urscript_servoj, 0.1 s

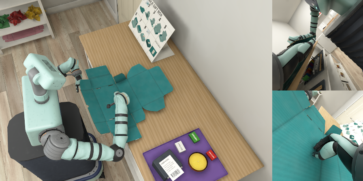R joints 64 27 -48 102 95 -85 15, 437 57 864, -5 2 -100, 11 99 1, 8, tips 10 30 104, 17 50 105, 3 52 106. L joints -18 21 21 134 134 -111 -33, 242 217 825, 10 -51 -85, -16 84 -52, 23, tips 47 -87 62, 22 -118 84, 7 -127 88. Torso joints 194. Base. Camera 313 -709 2202, 17 51 -84, 95 -30 1
servoj([1.1203, 0.4740, -0.8433, 1.7717, 1.6599, -1.4899, 0.2588]) # right
rq_move(230) # right
set_thumb([0.010, 0.030, 0.104]) # right
set_index([0.017, 0.050, 0.105]) # right
set_middle([0.003, 0.052, 0.106]) # right
servoj([-0.3081, 0.3726, 0.3658, 2.3369, 2.3462, -1.9287, -0.5724]) # left
rq_move(181) # left
set_thumb([0.047, -0.087, 0.062]) # left
set_index([0.022, -0.118, 0.084]) # left
set_middle([0.007, -0.127, 0.088]) # left
set_torso([0.194])
set_base([0.000, 0.000, 0.0000])

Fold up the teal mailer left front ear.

servoj([1.0957, 0.4892, -0.8532, 1.8102, 1.6522, -1.4907, 0.2727]) # right
rq_move(224) # right
set_thumb([0.013, 0.028, 0.105]) # right
set_index([0.018, 0.051, 0.105]) # right
set_middle([0.003, 0.050, 0.105]) # right
servoj([-0.1981, 0.5165, 0.3788, 2.3880, 2.3147, -1.8831, -0.3972]) # left
rq_move(179) # left
set_thumb([0.047, -0.087, 0.063]) # left
set_index([0.023, -0.120, 0.081]) # left
set_middle([0.003, -0.130, 0.084]) # left
set_torso([0.192])
